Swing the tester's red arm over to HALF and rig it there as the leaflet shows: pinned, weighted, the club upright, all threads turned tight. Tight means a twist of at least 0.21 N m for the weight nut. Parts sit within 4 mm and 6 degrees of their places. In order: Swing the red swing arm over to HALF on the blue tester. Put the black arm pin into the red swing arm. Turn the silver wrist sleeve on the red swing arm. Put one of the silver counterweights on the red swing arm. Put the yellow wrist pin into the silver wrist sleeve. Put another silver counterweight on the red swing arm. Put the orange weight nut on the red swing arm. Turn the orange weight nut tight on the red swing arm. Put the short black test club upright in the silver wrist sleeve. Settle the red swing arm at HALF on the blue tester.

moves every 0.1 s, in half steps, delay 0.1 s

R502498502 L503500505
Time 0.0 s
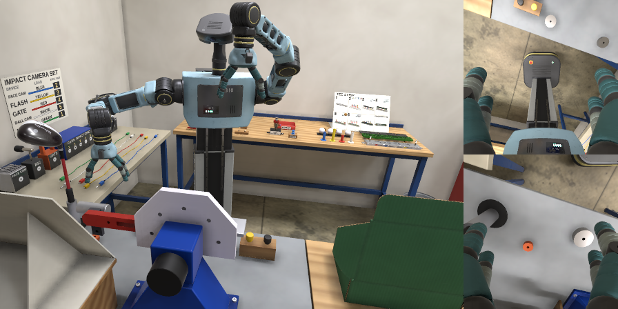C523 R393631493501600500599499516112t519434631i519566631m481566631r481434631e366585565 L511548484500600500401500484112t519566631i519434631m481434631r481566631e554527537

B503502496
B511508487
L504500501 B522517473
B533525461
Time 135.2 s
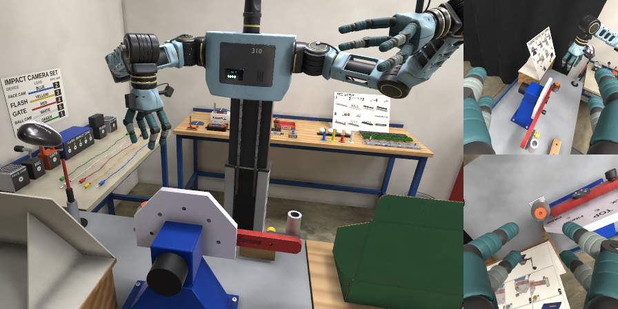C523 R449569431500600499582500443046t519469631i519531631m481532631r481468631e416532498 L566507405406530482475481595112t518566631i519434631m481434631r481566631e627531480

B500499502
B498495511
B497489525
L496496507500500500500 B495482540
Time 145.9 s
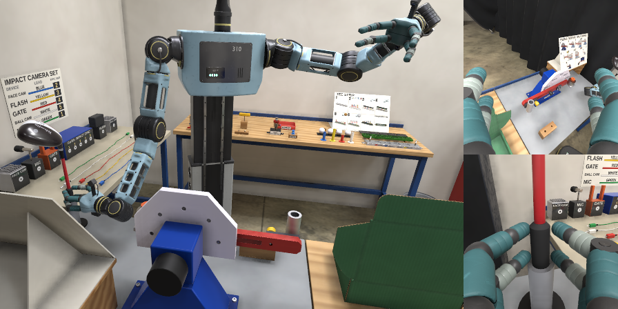C523 R363645482408500539539501592019t519483631i519518632m481518631r481482631e430588511 L600507455427530438432481571112t518566631i519434631m481434631r481566631e617531550

Rt500522488i500466480m500467480r500533481
Rt500528484i500461473m500461474r500539474
Rm500461474r500539474
Ri500461473
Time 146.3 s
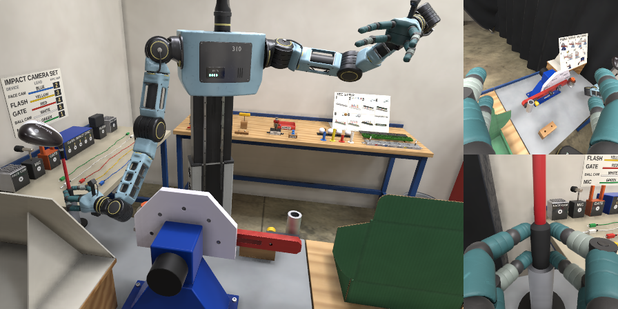C523 R363645482408500539539501592015t519484630i519515630m481516630r481485630e430588511 L600507455427530438432481571112t518566631i519434631m481434631r481566631e617531550

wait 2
R502492500
R502482500
R502460500e507512549
R502438502
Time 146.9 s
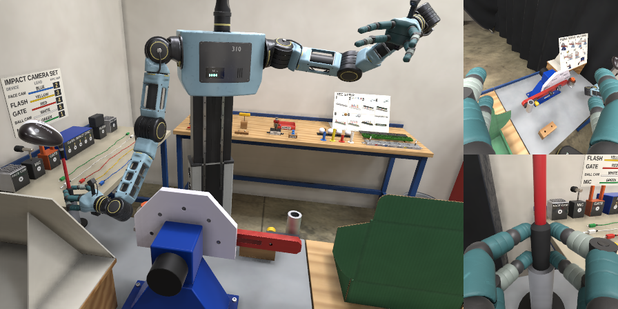C523 R362643482408501539539500592015t518485629i519515630m481516630r481485630e431589514 L599507454427530438432481571112t518566631i519434631m481434631r481566631e617531550

R502418502
R502404502
R502398502
R500398502
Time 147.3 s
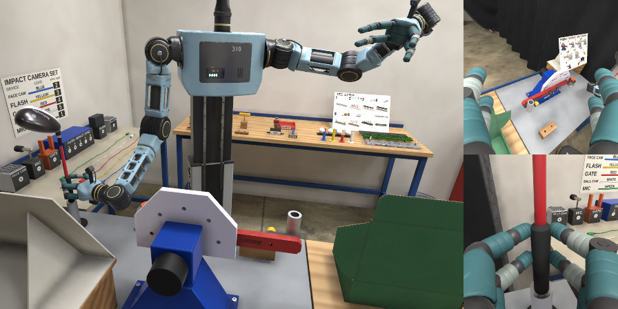C523 R363629482408501539539500592015t518485629i519515630m481516630r481485630e433591526 L600507455427530438432481571112t518566631i519434631m481434631r481566631e617531550

R500406502
R502418502e499500531
R502436502
R500456502
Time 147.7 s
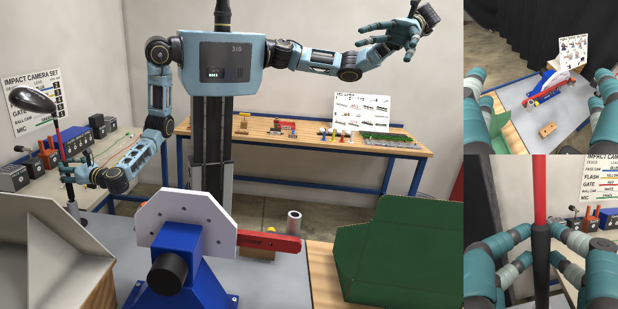C523 R363615482408501539539500592015t518485629i519515630m481516630r481485630e434592532 L600507455427530438432481571112t518566631i519434631m481434631r481566631e617531550

R497476503
hold
R500496502
R500498502
